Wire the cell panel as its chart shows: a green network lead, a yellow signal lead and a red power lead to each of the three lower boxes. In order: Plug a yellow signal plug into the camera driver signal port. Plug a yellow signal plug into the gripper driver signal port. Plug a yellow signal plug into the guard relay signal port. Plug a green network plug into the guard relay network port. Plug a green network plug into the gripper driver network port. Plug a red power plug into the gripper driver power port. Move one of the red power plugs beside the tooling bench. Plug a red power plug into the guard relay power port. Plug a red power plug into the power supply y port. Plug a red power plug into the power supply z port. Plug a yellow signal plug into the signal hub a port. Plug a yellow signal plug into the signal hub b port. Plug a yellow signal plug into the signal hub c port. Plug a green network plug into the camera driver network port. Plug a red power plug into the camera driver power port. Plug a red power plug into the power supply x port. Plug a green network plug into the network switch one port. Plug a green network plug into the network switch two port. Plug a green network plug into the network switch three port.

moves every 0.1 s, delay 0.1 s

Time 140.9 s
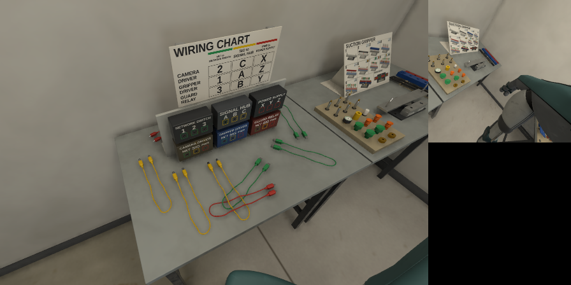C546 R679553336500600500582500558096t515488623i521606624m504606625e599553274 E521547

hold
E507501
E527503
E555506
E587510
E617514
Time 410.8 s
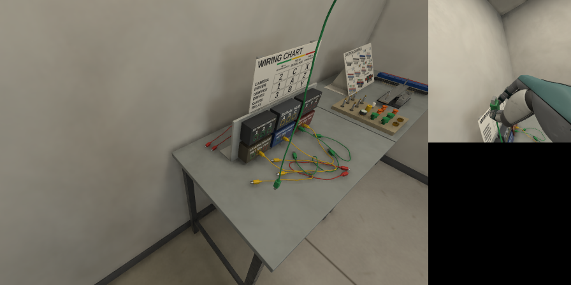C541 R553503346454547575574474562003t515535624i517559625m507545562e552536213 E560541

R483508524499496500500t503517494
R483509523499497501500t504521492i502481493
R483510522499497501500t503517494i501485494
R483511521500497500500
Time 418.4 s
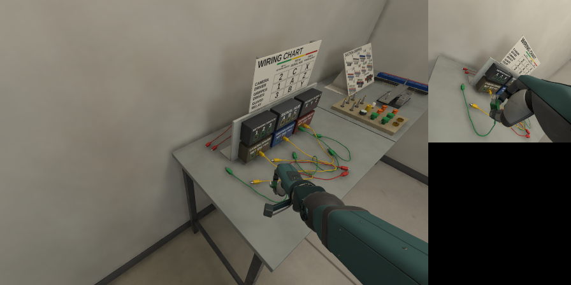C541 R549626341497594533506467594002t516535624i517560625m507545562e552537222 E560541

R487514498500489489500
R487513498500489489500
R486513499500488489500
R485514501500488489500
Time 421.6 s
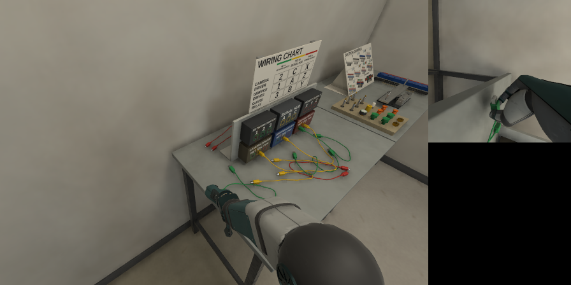C541 R511671366536570561414500551003t515535624i516560625m507545562e534564267 E560541

R501500502
R501500505501500499500
R502501506
R501501506
R501502506
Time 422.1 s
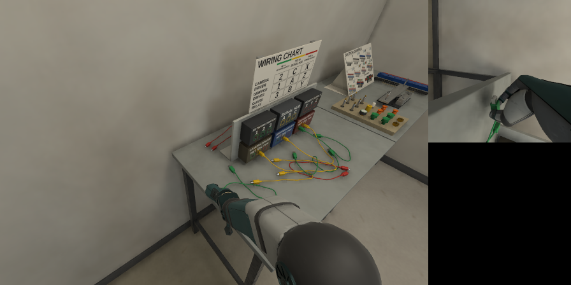C541 R511671368537569562414500551003t515535624i516560625m507545563e534564268 E560541

R501502506
R501502506
R500502505
R500502505
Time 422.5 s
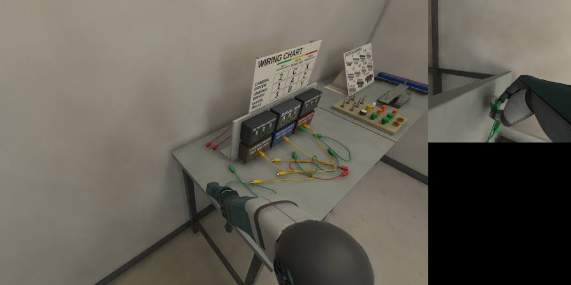C541 R512672370537569562414500551003t515535624i516560625m507545563e534566269 E560541

R501502506500501500500
R501501505
R501501505
R500502505
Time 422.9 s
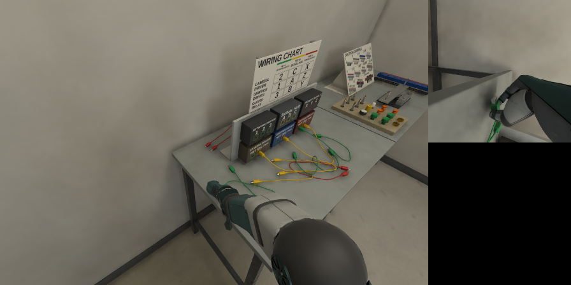C541 R512673373537569562414500552003t515535624i516560625m507545563e534568271 E560541

R501503505
R501502505
R500501505
R500502504
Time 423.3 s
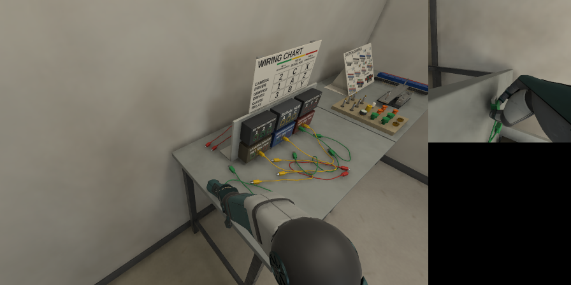C541 R512674375538569561415501552003t515535624i516560625m507545563e534570272 E560541

hold
R501502500
hold
R500502500
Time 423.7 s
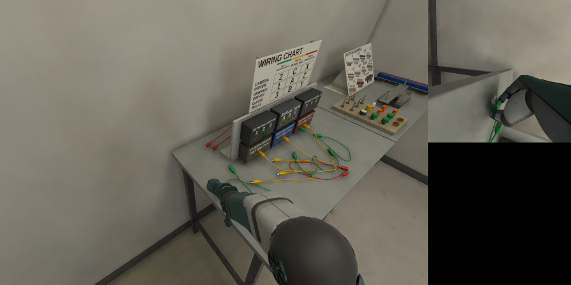C541 R512674376538569561415501552003t515535624i516560625m507545563e534571273 E560541

hold
R500501500
R500501500
R500502500
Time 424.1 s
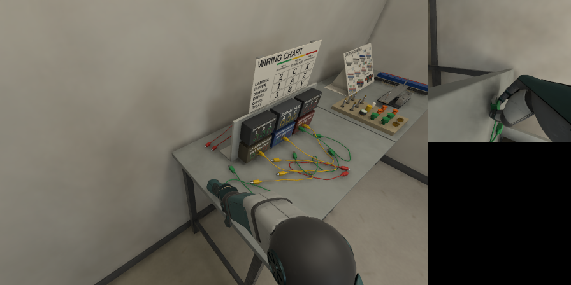C541 R512675376538569561415501552003t515535624i516560625m507545563e534571273 E560541

R500500500
Rt501520492i503480492
hold
Ri504480492
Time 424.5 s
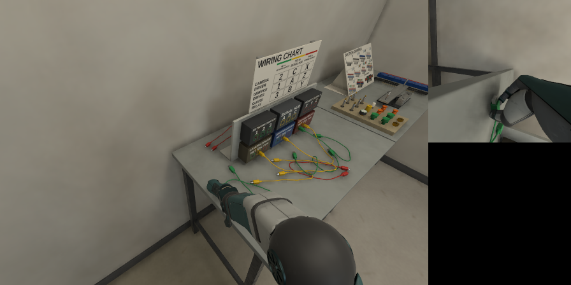C541 R512675376538569561415500552002t515535624i516560625m507545563e534571273 E560541

hold
hold
Rt502520492i502479491
Rt504523491i503476489
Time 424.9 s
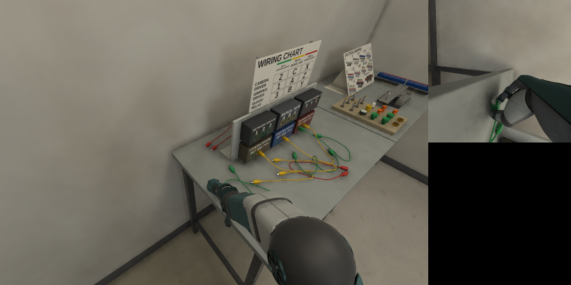C541 R512675376538569562415500552002t514536623i518560625m507545563e534571273 E560541

Rt505522491i504477490
R501499500499501501500t504515495i503484494m500501498
R501499500498502502500t503508498i502491497
R501499501496504504500t502506499i501493498m500500499
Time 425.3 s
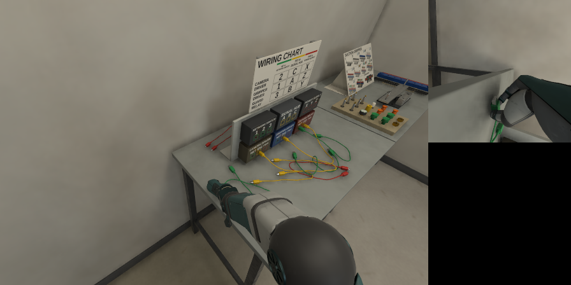C541 R512675376538570561415500553002t514535624i516560625m507545562e534571273 E560541

R501499502493505505500t501505499i501494499m500499501
R501499502491506506500t500505499i500496499m500499502
R500498502491508507500t501504499m500499503
R500498502491509508500i501496499m499499503
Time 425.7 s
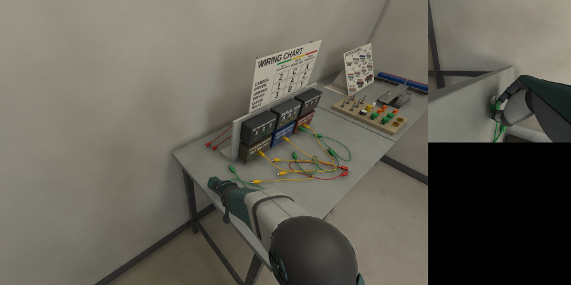C541 R513675376537577552419500558004t515534624i516560625m507545562e534571273 E560541

R500499503491509508500m499500503
R500499503491509507500t500503499i500497499m500500503
R500499503491509507500
R500500503492510508500t501503499m500500502
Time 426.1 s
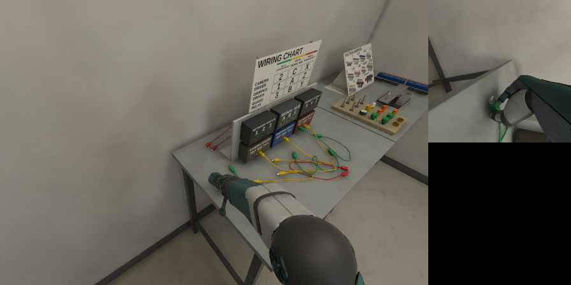C541 R512675377534587536427500568004t515534624i516561625m506544566e535572274 E560541

R500500502493511508500
R501500502494511508500
R501500502494511508500
R501500503494511508500
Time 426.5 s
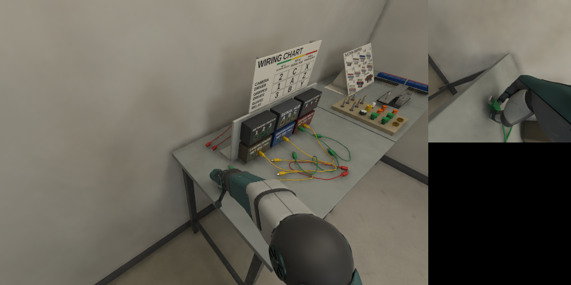C541 R512674378528594522438500579004t515534624i516561625m506544567e535573275 E560541

R501500503495511508500t501505499i501495499
R501500502496512508500i501496499
R501500502496512508500
R501500501496512508500t501503499i500497499
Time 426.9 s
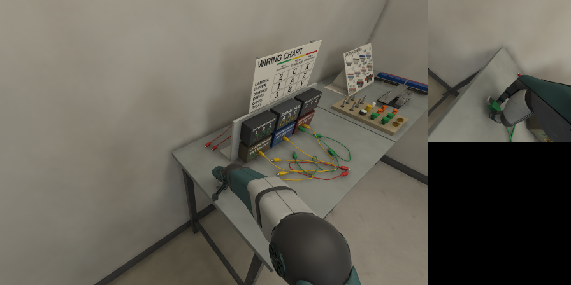C541 R512674378519598511452500588004t515534624i516560625m506544567e536575276 E560541

R501500501496512508500
R501501501497512508500
R502501501498512508500
R502501501498512508500
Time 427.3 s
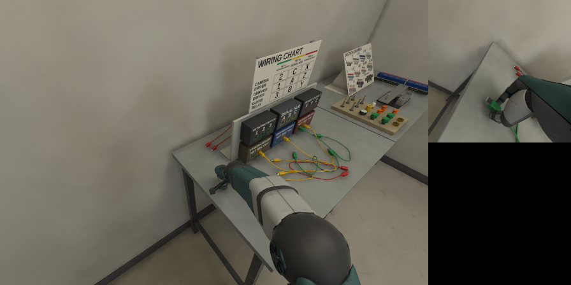C541 R512674378508600503468500595004t515533624i516560625m506544567e536576277 E560541

R502501501498512509500t501505499
R502500501498512509500i500496499
R502500501499512509500t502506499i501495499m500500499
R502500501500512509500t501504499i500497499
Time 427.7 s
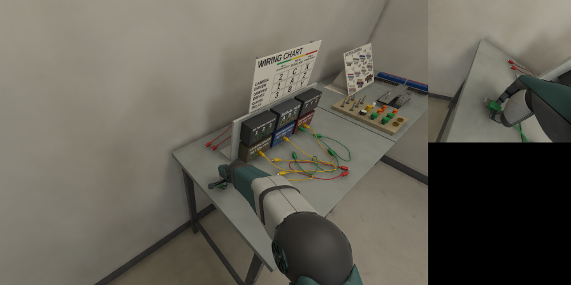C541 R513675379496600499485500599004t515534624i516560625m506544567e537576277 E560541

R502500501500512509500t501503499
R502500501500512509500m500500501
R502500501500512509500
R501500500500511509500
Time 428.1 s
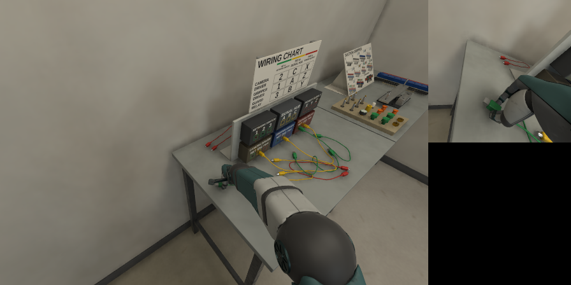C541 R513674379483599501503500600004t515533624i516560625m506544567e538575277 E560541

R501500500501511509500
R501501500502511510500
R501501499502511510500
R501501499502511510500
